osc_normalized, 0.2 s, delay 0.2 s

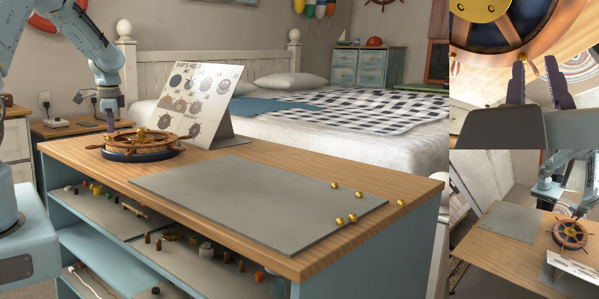R 427 412 91, 0 -1 -100, -32 -95 1, 24. Base. Camera 95 -767 332, 51 82 -25, 85 -53 1

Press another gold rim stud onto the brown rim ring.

[0.101, -0.320, 0.027, 0.000, 0.000, 0.000, 0.34, 0.000, 0.000, 0.000]
